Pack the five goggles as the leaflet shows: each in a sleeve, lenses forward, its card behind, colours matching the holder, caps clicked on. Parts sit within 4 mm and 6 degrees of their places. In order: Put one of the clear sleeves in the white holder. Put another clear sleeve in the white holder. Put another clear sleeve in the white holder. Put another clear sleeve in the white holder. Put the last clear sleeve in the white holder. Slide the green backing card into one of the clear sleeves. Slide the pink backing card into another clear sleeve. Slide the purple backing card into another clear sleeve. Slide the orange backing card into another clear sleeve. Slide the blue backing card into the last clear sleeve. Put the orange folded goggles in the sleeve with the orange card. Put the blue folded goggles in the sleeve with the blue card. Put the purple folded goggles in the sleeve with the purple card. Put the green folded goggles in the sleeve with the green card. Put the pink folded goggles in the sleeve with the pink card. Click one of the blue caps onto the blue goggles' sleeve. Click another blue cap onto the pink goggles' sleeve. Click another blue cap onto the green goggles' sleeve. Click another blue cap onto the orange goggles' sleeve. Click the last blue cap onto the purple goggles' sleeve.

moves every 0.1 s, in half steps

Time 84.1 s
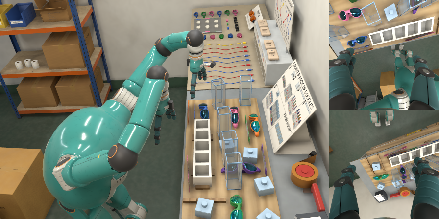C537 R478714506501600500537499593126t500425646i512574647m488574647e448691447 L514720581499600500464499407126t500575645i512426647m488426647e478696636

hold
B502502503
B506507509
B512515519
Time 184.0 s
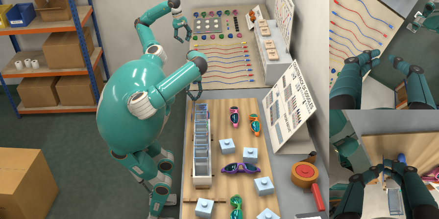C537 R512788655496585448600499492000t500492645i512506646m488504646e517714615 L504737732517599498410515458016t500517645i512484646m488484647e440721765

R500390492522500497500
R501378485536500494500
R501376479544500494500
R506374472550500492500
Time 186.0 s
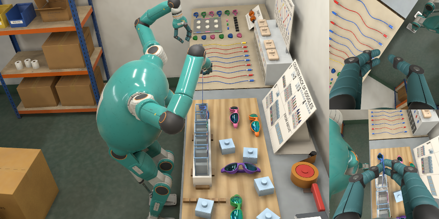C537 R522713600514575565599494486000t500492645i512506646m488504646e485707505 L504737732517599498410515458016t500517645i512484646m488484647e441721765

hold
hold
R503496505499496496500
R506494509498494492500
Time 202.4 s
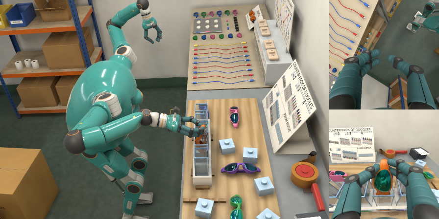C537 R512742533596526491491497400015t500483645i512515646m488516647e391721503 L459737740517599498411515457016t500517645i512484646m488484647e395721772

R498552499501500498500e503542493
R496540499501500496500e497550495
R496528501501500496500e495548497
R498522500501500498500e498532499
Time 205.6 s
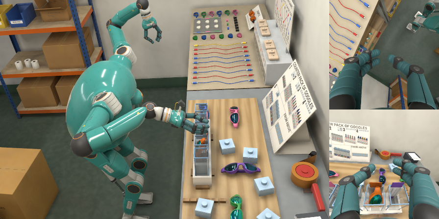C537 R519732529593533485491480402041t500470646i512528647m488528647e401721501 L459737740517598499411515457016t500517645i512484646m488484647e396721772

R605464535453492538500
R607482555454490540500e655420546
R601498571457490537500
R589504582459488534500
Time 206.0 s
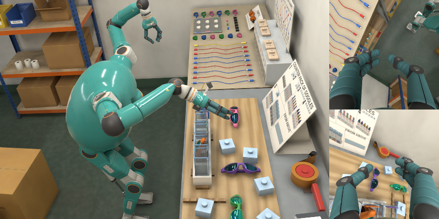C537 R542728539582552477508449415050t500466646i512533647m488533647e433705510 L459737740517599499411515457016t500517645i512484646m488484647e396721772

R578518595463486535500
R565524604469484534500e611460597
R552532609473482533500e596470601
R541534614475482533500e586480605
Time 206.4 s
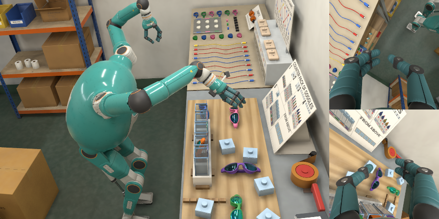C537 R556733561570566471533435431050t500466646i512533647m488533647e458696530 L459737740517599499411515457016t500517645i512484646m488484647e396721772

R527542615477482532500e576492603
R517544617479480532500e568500605
R507550616481480531500e559510603
R496552614483480531500e550516601
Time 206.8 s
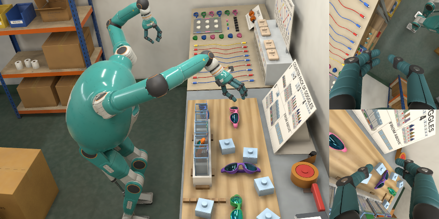C537 R560743585556576469557436448050t500466646i512533647m488533647e473696553 L459737740517599499411515457016t500517645i512484646m488484647e395721772

R487554612485480532500e542520599
R478552610487480532500
R470558608487478532500
R463558605487478532500
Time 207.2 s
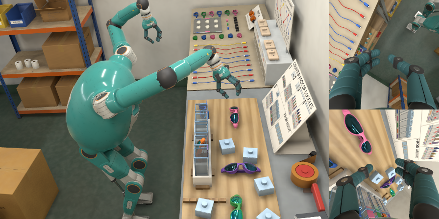C537 R556755610541585467578448466050t500466646i512533647m488533647e481701574 L459737740517599499411515457016t500517645i512484646m488484647e396721772

R456558603487480534500
R450556600489478533500e507534593
R442556596491478533500
R437554591491478533500
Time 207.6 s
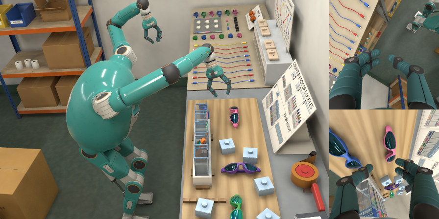C537 R545768631525590465593468483050t500466646i512533647m488533647e484709594 L459737740517599499411515457016t500517645i512484646m488484647e395721772

R433554583491478533500
R432550578493480530500
R437542564494484526500
R444534552495486524500
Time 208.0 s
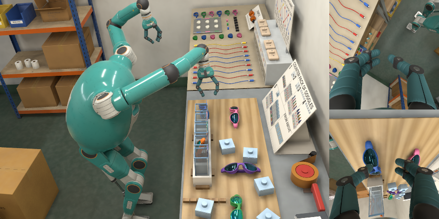C537 R530778648509592462599489499050t500466646i512533647m488533647e482719610 L459737740517599499411515457016t500517645i512484646m488484647e395721772

R458526539496488517500
R468518528499492513500
R483508514499496506500
hold
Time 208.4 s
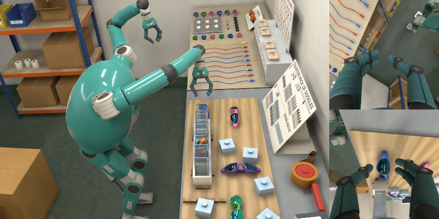C537 R523782655502592461600500505050t500466646i512533647m488533647e480723616 L459737740517599498411515457016t500517645i512484646m488484647e395721772

hold
hold
hold
R504530489498500499500e504508493
R505560478e512520483
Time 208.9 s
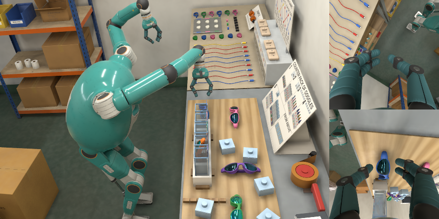C537 R523785654503592460600499506050t500466646i512533647m488533647e480723615 L459737740517598498411515457016t500517645i512484646m488484647e395721772

R504562474498500499500e515524478
R503544479e512516481
R501530485e509512488
R500520492e504506493
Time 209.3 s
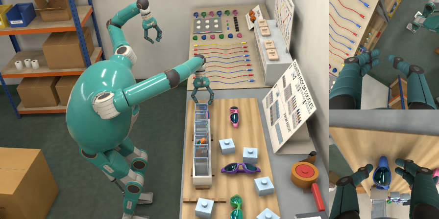C537 R524795649504591459600498506050t500466646i512533647m488533647e483727611 L459737740517598498411515457016t500517645i512484646m488484647e395721772

R501510496
hold
hold
Rt500505500i500497501m500495500
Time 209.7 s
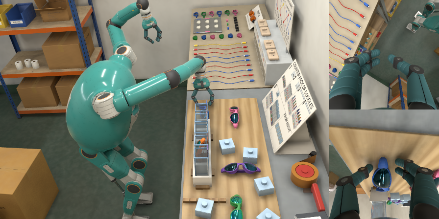C537 R524796649504591460600498506049t500466646i512532646m488533647e483727611 L459737740517599498411515457016t500517645i512484646m488484647e395721772

Ri500496501
Rt500506500m500494500
Rt500506500i500495500m500494500
Rt500506500i500495500m500494500
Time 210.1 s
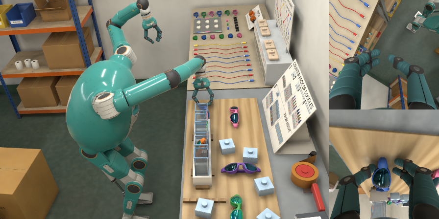C537 R524796649505591460600498506038t500473646i512531647m488526647e483727611 L459737740517599498411515457016t500517645i512484646m488484647e395721772

Rt500506500i500495500m500494500
Rt500506500i500495500m500494500
Rt500506500i500494500m500494500
Rt500506500m500494500
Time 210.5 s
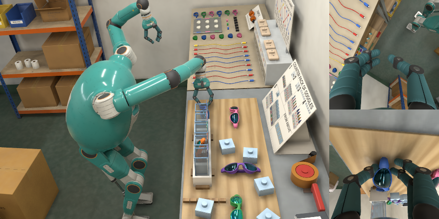C537 R525796649505591460600497506029t500480646i512530647m488520647e483727611 L459737740517599498411515457016t500517645i512484646m488484647e395721772

Rt500501500m500499500
Rt500500499m500499499
Ri500494500
hold
Rt500508497i500494498m500494498
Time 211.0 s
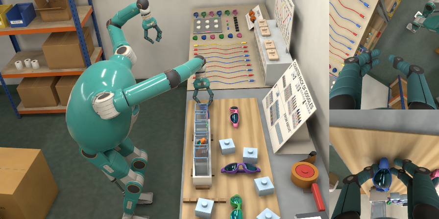C537 R525796649505591460600497506029t500479646i512529647m488520647e483727611 L459737740517599498411515457016t500517645i512484646m488484647e395721772

Rt500520493i500485496m500485495
Rt500529486i500476492m500476490
R498498500t500527486i500479493m500473488
R498494500t500523488i500484495m500472488
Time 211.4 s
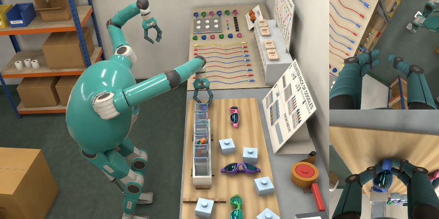C537 R524796649504591459600498506017t500487644i512522645m488520647e483727611 L459737740517599498411515457016t500517645i512484646m488484647e395721772

Rt500522489i500485495m500473489
Rt500517492i500490497m500477491
hold
hold
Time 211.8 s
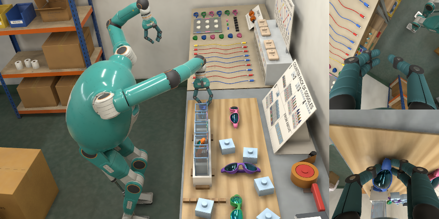C537 R524796649504591459600498506017t500486644i512521645m488519647e483727611 L459737740517599498411515457016t500517645i512484646m488484647e395721772

R500472500
R500440500
R500406500
R500384500
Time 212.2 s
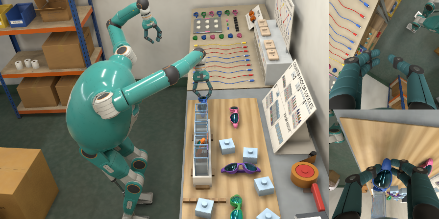C537 R524780649504591460600498506017t500486644i512521645m488519647e482721610 L459737740517599498411515457016t500517645i512484646m488484647e395721772

R502370500e478434511
R500370500
R500370500
R498388500t500519491i500489497m500476490
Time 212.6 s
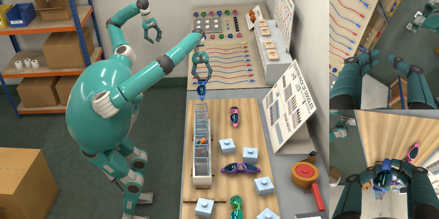C537 R524753649504592460600498505017t500486644i512521645m488519647e477708613 L459737740517599499411515457016t500517645i512484646m488484647e395720772

R500408502t500518491m500477490
R500430500t500521490i500487496m500474489
R500458500t500524487i500484495m500472487
R500482500t500525486i500483494m500470486
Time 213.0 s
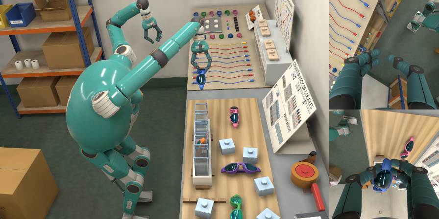C537 R524739649504591460600498505016t500486644i512521645m488519647e471704621 L459737740517599498411515457016t500517645i512484646m488484647e395720772

Ri500484495m500471487
Rt500519491i500489497m500476490
Rt500517492i500491497m500477490
B501498500
B503494500
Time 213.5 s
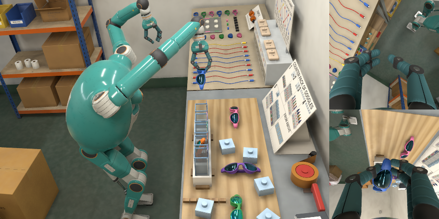C537 R524739649504591459600498505017t500486644i512521645m488519647e470704621 L459737740517599498411515457016t500517645i512484646m488484647e395720772

B506488500
B509482500
B512476500
B514472500
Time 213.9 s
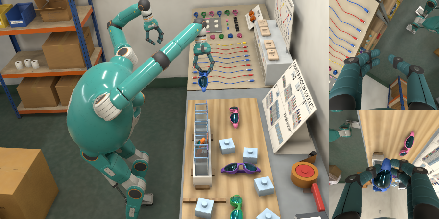C537 R527739641504591459600498505017t500486644i512521645m488519647e473704614 L462737733517598498411515457016t500517645i512484646m488484647e398720764

B515469500
B516467500
B517465500
B518464499
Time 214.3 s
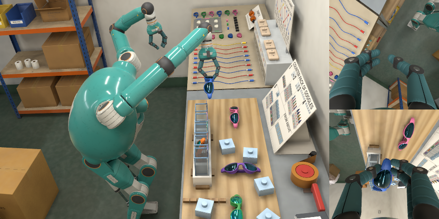C537 R533739626504591459600498505017t500486644i512521645m488519647e479704599 L468737718517598498411515457016t500517645i512484646m488484647e404720750

B518464499
B517466500
B515469500
B513472500
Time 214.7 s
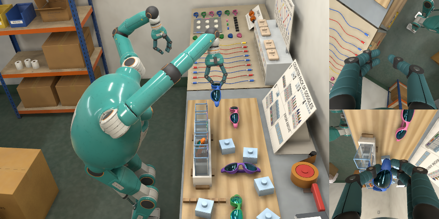C537 R539739610504591460600498505017t500486644i512521645m488519647e485704584 L474737702517599499411515457016t500517645i512484646m488484647e410720734

B512476500
B510481500
B507486500
B504492500
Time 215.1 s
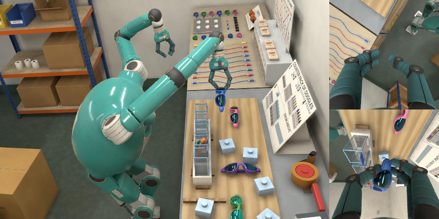C537 R543740601504591460600498505017t500486644i512521645m488519647e489704574 L478737692517599499411515457016t500517645i512484646m488484647e414720725

hold
hold
hold
hold
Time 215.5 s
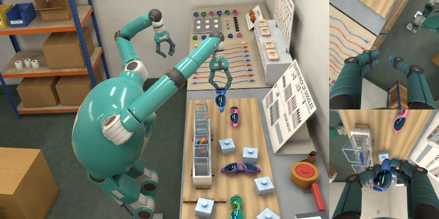C537 R543739601504591459600498505017t500486644i512521645m488519647e489704574 L478737692517599498411515457016t500517645i512484646m488484647e414720724

hold
R491482496499480504500
R482464494498456509500
R480460492494432512500t500519492i500490498m500475489
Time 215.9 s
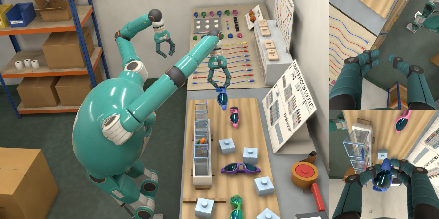C537 R541736600507591460598501521017t500486644i512521645m488519647e489699569 L478737692517599498411515457016t500517645i512484646m488484647e414720724

R482466494491414514500e495446444
R485470495488408517500t500519491e491452451
R486472495483408516500t500522489i500488496m500473487e491462455
R486474493479408515500t500525486i500486495m500471485e494468458
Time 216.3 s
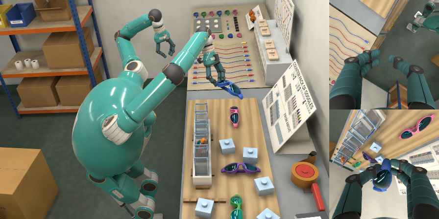C537 R538729599524589462563516576017t500486645i512521646m488518647e488688558 L478737692517599498411515457016t500517645i512484646m488484647e414720724

R484474493475410516500t500526486i500485495m500470485e493472461
R484472493471410515500e492474465
R484474493466410514500e490476465
R485474495462412513500e490480467
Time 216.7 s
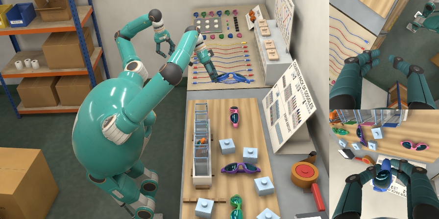C537 R535723598540584465499539592016t500486644i512520645m488518646e486683549 L478737692517599498411515457016t500517645i512484646m488484647e414721724

R485474495460414512500e491480469
R482476494455416510500e489480470
R484476492453418509500e487480470
R482476494449420510500
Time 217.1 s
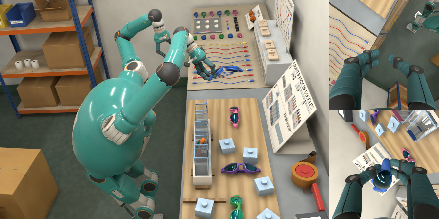C537 R532717597556577469446563556016t500486644i512520645m488518646e484678543 L478737692517599498411515457016t500517645i512484646m488484647e414720724

R482476492445422509500
R482476492442424505500
R480478492439426504500e483480473
R478480493435428505500e480480474
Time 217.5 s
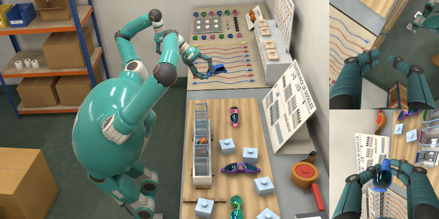C537 R528712595570567473429569488016t500486644i512520645m488518646e481675537 L478737692517599498411515457016t500517645i512484646m488484647e414720724

R477480491433430503500e481482474
R477484489431434502500e483486473
R475488489428438498500e480484476
R473496488426440499500e480486478
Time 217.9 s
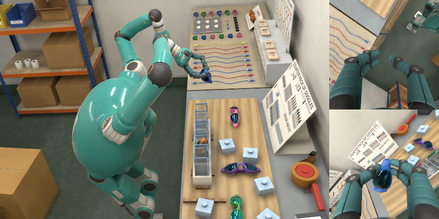C537 R523708593581555479451544425016t500486644i512520645m488518646e477671531 L478737692517599498411515457016t500517645i512484646m488484647e414721724

R471500488425444497500e482486477
R466512487429450496500e484488483
R468526485439462496500e489492488
R477532489465478498500e497498497
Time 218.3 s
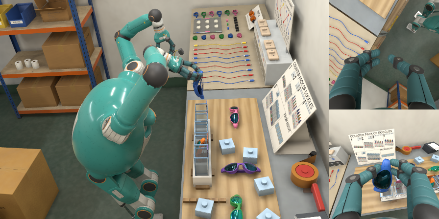C537 R516711591589543485484498401016t500486644i512520645m488518646e474669528 L478737692517599498411515457016t500517645i512484646m488484647e414720724

R489530496488492501500t500523488i500488497m500471486
R498520499t500518492i500493499m500476489
Rt500517492i500493498
hold
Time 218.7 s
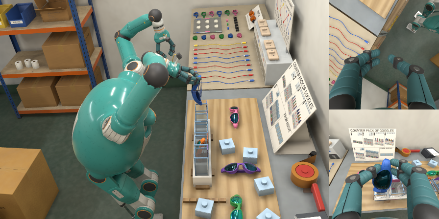C537 R515715590590542486488493401017t500486645i512521646m488518646e474669528 L478737692517599498411515457016t500517645i512484646m488484647e414720724

hold
hold
R504498507490496500500
R507500513482492500500
R506512509485492499500
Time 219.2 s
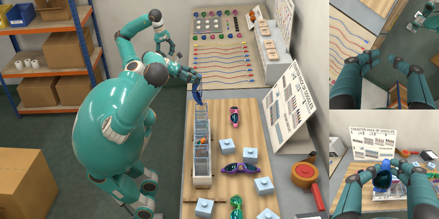C537 R516715591590541486491486401017t500486645i512521646m488518646e474669530 L478737692517599498411515457016t500517645i512484646m488484647e414720724

R504528501
R504542499
R504552499
R506560499502500500500
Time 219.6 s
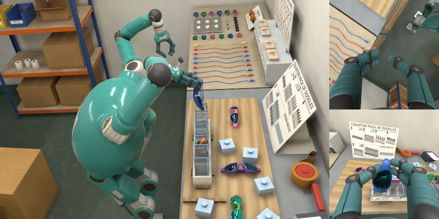C537 R517723592590541486493484402017t500486645i512521646m488518646e478672532 L478737692517599498411515457016t500517645i512484646m488484647e414720724

R506566499
R504574501504500499500
R504580499503500497500e526530539
R502584500503500495500
